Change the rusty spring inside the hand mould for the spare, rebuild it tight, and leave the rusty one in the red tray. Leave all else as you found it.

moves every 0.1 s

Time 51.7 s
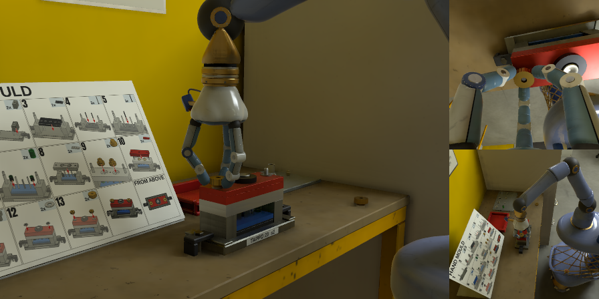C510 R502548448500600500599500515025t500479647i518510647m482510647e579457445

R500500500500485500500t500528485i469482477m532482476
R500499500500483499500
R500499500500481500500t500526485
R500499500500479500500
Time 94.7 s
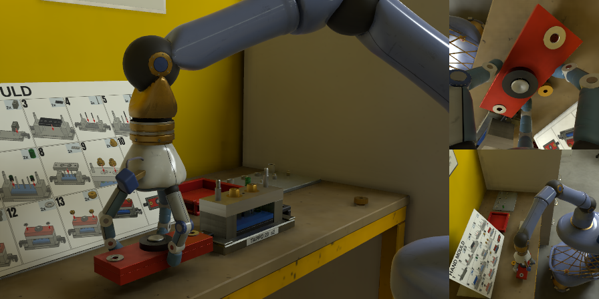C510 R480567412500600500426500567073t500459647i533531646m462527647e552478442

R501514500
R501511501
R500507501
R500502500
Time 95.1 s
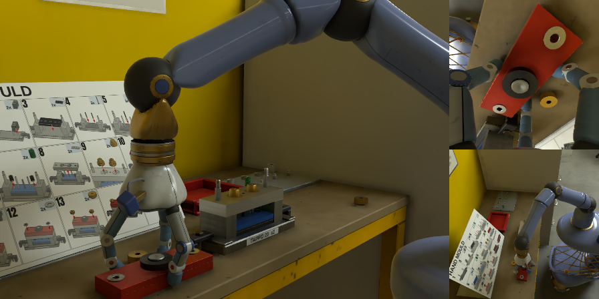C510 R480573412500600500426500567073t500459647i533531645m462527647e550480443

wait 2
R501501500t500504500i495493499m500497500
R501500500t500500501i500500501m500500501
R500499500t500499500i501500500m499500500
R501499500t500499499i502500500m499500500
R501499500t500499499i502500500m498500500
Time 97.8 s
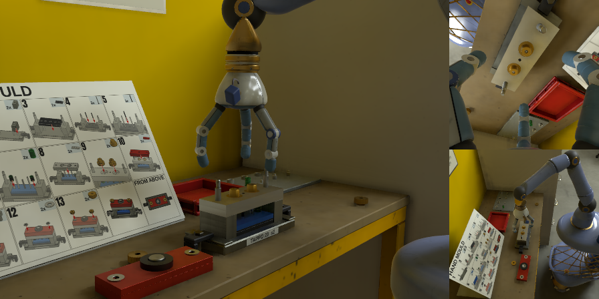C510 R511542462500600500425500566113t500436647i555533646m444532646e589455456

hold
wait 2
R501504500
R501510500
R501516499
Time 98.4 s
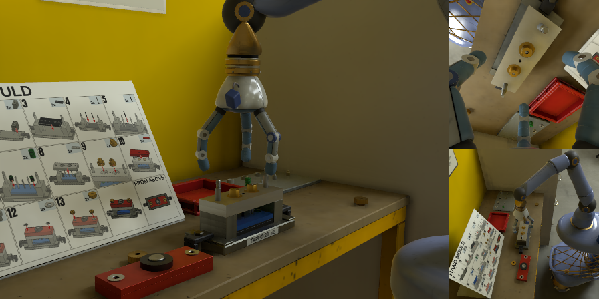C510 R511545462500600500425500567113t500436647i555533646m444532646e589456456

R501522499499500499500
R501524500
R500523500
R500518500
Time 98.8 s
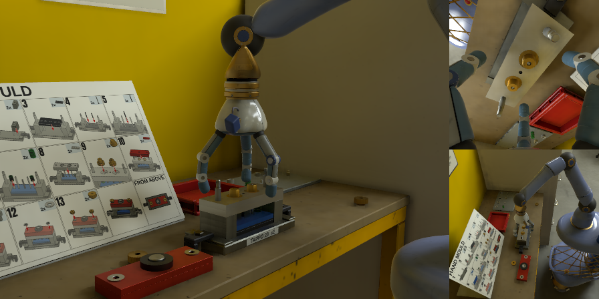C510 R512555461501600499425501567113t500436647i555533646m444532646e586458459

R500512500
R501506500
hold
hold
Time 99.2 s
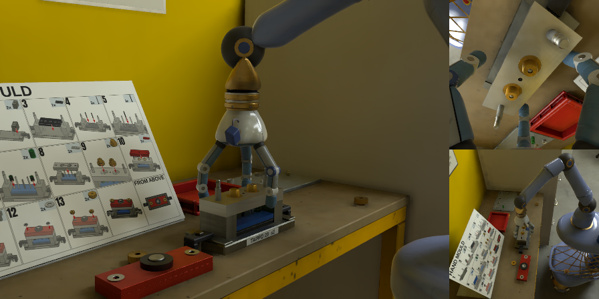C510 R512558461501600500425501566113t500436647i555533646m444532646e585459459

hold
Rt500509500i492495500m509495500
Rt500530500i483490500m517490500
Ri485491500
Ri480487499m520488499
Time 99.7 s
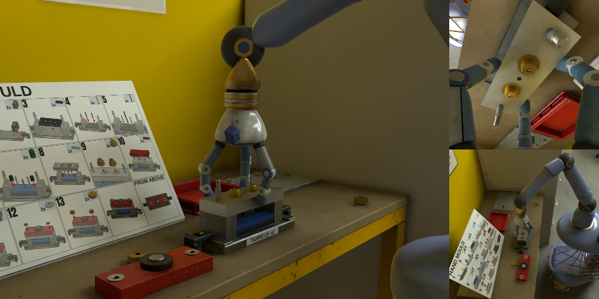C510 R512558462501600500425501567083t500457648i544528646m456528646e585459460

Rt500517497i480484497m520485497
Rt500527492i481480496m519482496
Rt500534488i483477494m517478495
Rt500538487i486473494m513475495
Rt500538486i487471493m511472494
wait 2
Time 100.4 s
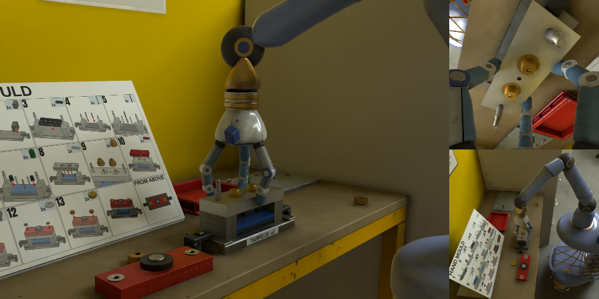C510 R512558462501600500425501567073t500457648i537527647m463527646e585459460

R501496499
R501490499
R501482499
R501476499
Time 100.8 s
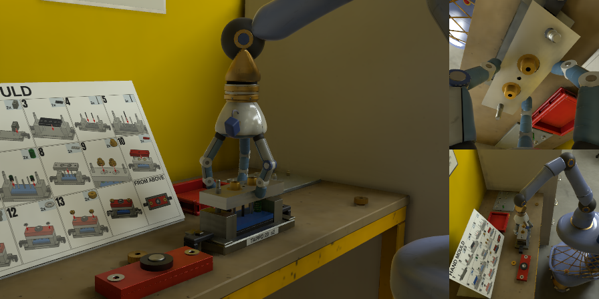C510 R512553462501600500425501567073t500457648i536527647m464527647e586458458

R501474499
R501473499e508495496
R501473499500500500500
R501473500
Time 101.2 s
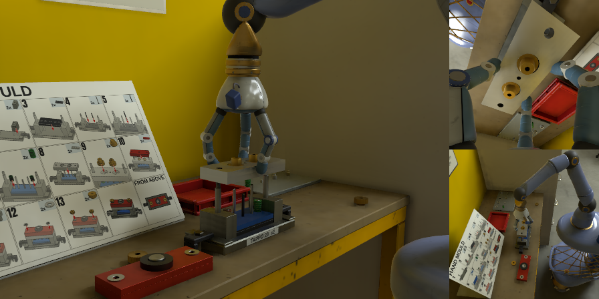C510 R512543461500600500425500567072t500457648i536526647m464526647e589456456

R503473503
R506476508t500516498i506493500m495494500
R514484516t500524495i508490499m492490499
R522492524t500532492i511486499m490487499
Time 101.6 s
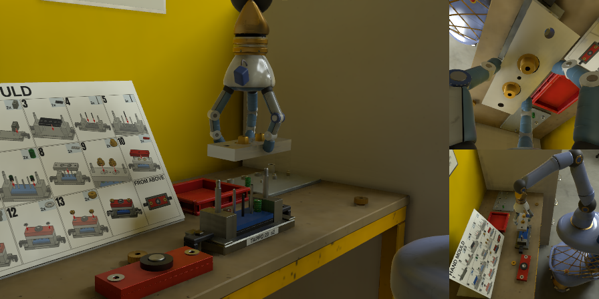C510 R516535467500600500425500567076t500458648i538528647m462528646e593453453

R529496531t500537488i510483498m490484498
R532498535t500539485i506482498m493482498
R534499538501501499500t500539484i503480498m496480499
R536499540
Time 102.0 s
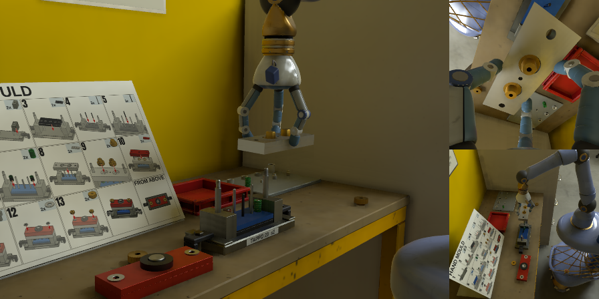C510 R530535483500600500426500567077t500460648i540529646m460529646e602450451

R537502540e515498502
R536506539e514500506
R534514537
R530523532
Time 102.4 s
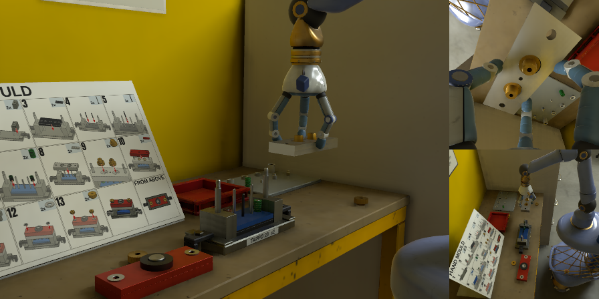C510 R546540499500600500426500567077t500460648i540529646m460529647e607450453

R520534522
R510541511
R504540504
R501536500
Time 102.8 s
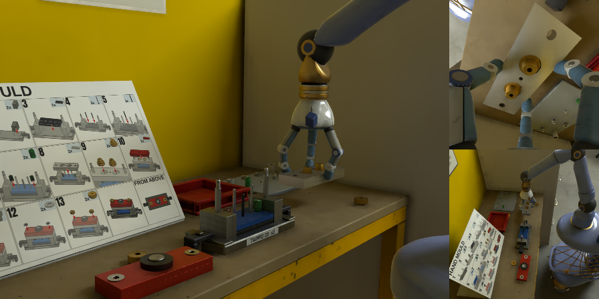C510 R550558504501600500426501567077t500460648i540530646m460529647e607454462

R500529499
R499523499
R499517499
R500513500
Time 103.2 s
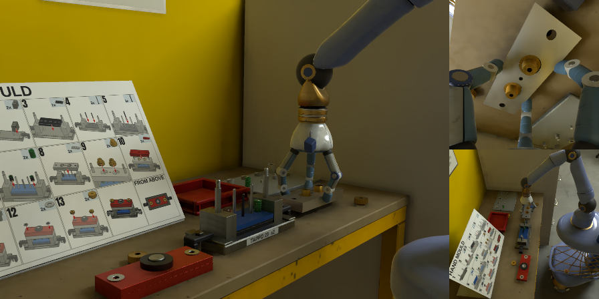C510 R550569504501600500426501567077t500460648i540530646m460529647e605457468

R501511499
R500508499
R500503500
R500501500
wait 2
R500502500t500503499i499496500m501496500
R500501500t500499500i499500500m500499500
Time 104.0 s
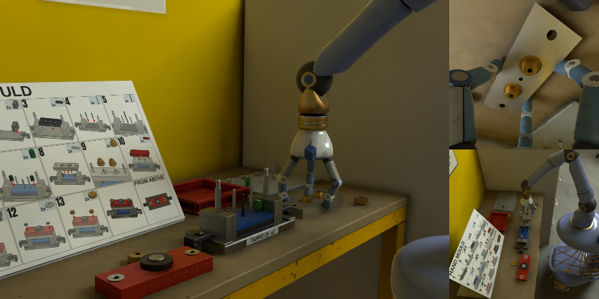C510 R550572504501600500426500567078t500459648i540530646m460530647e604458469

R500500500i501500500m499500500
Rt500499500i503500500m497500500
R500499500i504500500m497501500
R500497500t500498500i504501500m496501500
R500491500t500489499i510502500m490502500
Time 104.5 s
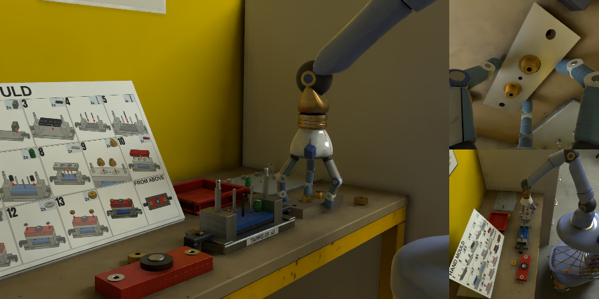C510 R550571504501600500426501567085t500456648i543532646m457532647e604458469

R500482499t500481498i515503500m486503500
R499470497500502500500t500482499i515503501m486503500
R495459495500504500500t500490499i508501500m492501499e508489480
R489451487500509500500t500497500i501499500m498499499
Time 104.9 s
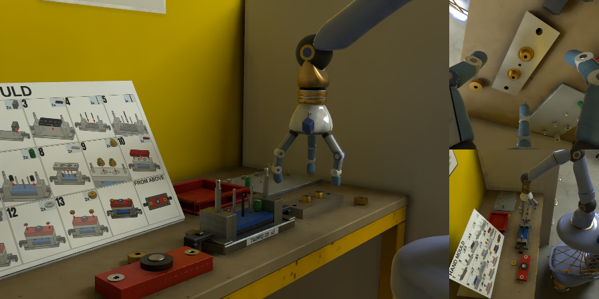C510 R549556502500600501429500571116t500437646i558534647m442534647e606454462

R482449479499515500500i497498500m501498500
R472456467499522500500i497497500m503498500
R465467459499528500500
R460481454499532500500
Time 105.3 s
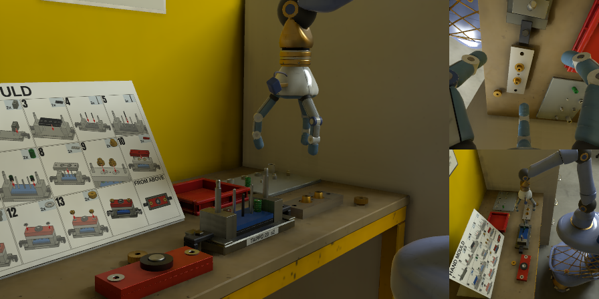C510 R536538487500600500459500591111t500437646i555531647m445532646e604450450

R458491452499534501500
R458497451499535501500
R458499450499535501500
R459500452499533501500
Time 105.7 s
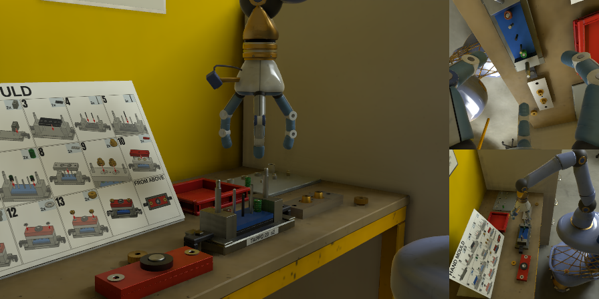C510 R517537466501600500511500599111t500437646i555531647m445532646e595451449

R463501457499530501500e474509502
R470506465499525501500e476509502
R478513475500518501500e480507501
R488524486500510501500
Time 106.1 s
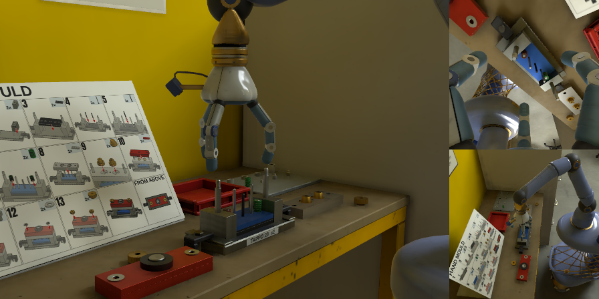C510 R505541452501600500544499590111t500437646i555531647m445532646e584455449

R496533495
R499529499
R500520500
R501511500
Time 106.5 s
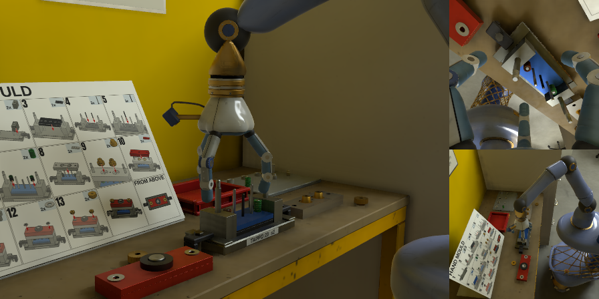C510 R505553451501600500545500589111t500437646i555531647m445532646e580458451

hold
hold
hold
R500503500t500501500i497499500m503498500
R500506500t500507500i493496500m508495500
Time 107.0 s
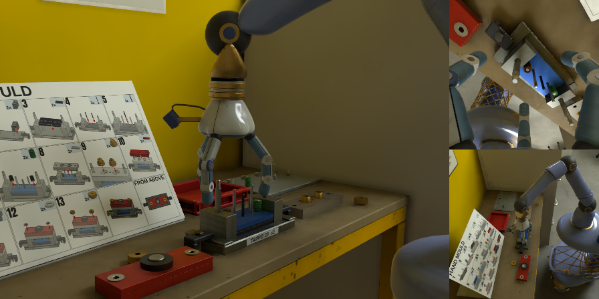C510 R505554451500600500545500589110t500437646i554531647m446531646e580458451

R500511500t500511500i489494500m511494500
R500514500t500510500i489494500m511494500
R500515500t500507500i489494500m510494500
R500515500t500505500i496498500m504497500
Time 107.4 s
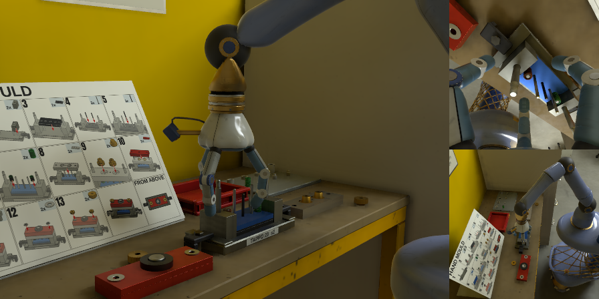C510 R505559451500600500545500590083t500448646i542524647m458524646e578459452

R500512500t500505500i496498500m504497500
R500508500t500504500
Rt500505500m502499500
R500501500i496497500m504498500
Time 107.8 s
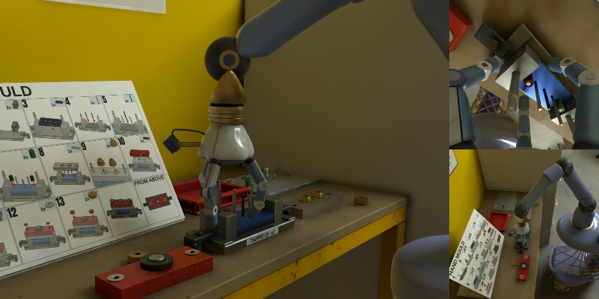C510 R505563451500600500545500590074t500454646i539522647m462522646e576460453

Rt500511498i485491497m515492497
Rt500502500i497498500m503498500
Rt500499501i494497501m506497501
Ri490494503m510494503
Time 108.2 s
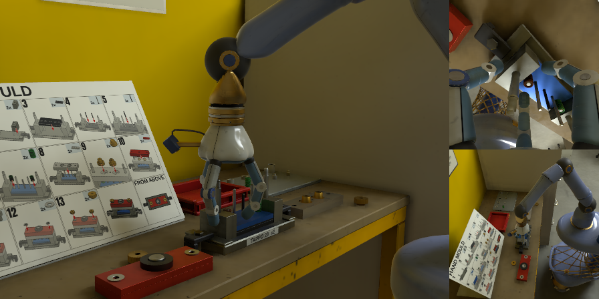C510 R505563451500600500545500590060t500459646i531518646m469518646e576460453

Rt500498500i489494502
Ri487492500m514492500
Ri488493498m510494498
hold
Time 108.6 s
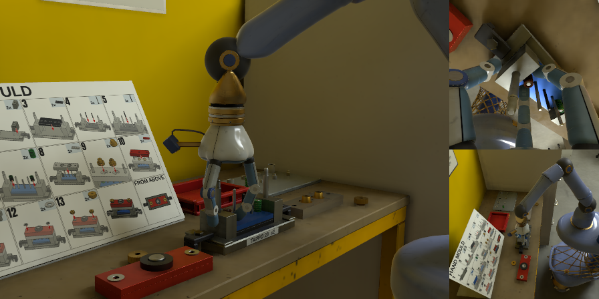C510 R505563451500600500545500590039t500457646i517510648m483510648e576460453

hold
Ri496498499
Ri495497499m503499500
Ri494496499m504499500
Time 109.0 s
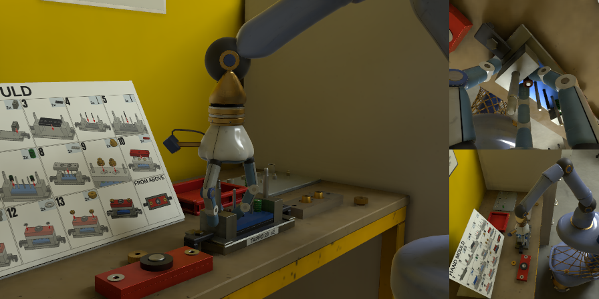C510 R505563451500600500545500589034t500457646i512507647m485508647e576460453

Ri494496498m505499499
Rm506499498
R500500500i494496496m507499497
R500499500m508499496
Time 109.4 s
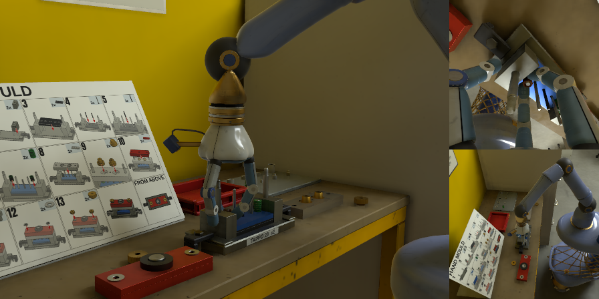C510 R505563451500600500545500589032t500457646i512506647m486508647e576460453

R500494500i494497495
R500488499
R500484499
R500483500500501500500
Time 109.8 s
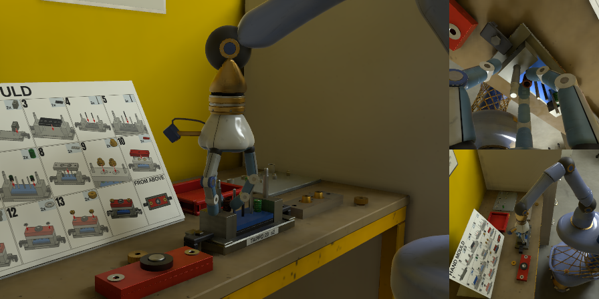C510 R505558451500600500545500589032t500457646i512505645m487508646e578459452

R500483501
R500483501500500500500
R500483500
R501483500e506498500
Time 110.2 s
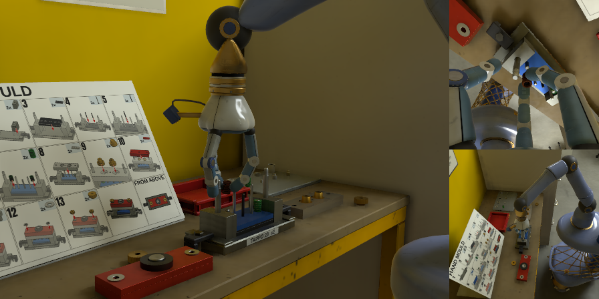C510 R505550451500600500545500589032t500457646i512504645m487508646e581457450

R500483500
R500483500
R500482499
R500481501
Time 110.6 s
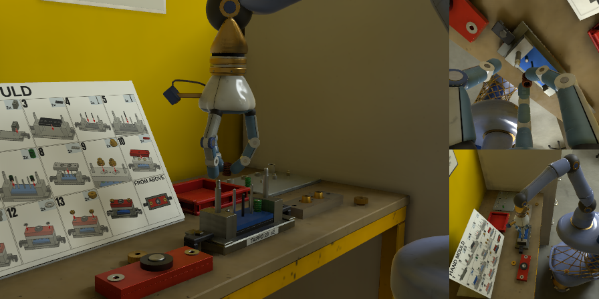C510 R505542451500600500545500589032t500457646i512504645m487508646e583456449

R500482507
R499483515
R498490529500499500500
R496497542500498500500
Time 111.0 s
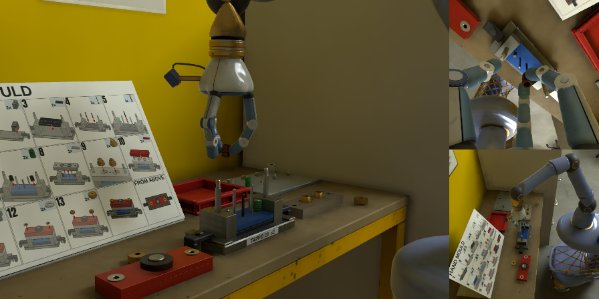C510 R504537460500600500544500590032t500457646i512504645m487508646e584456451

R495499552500498500500
R495500559500498500500
R495500562501498500500
R495501562501498500500e488521530
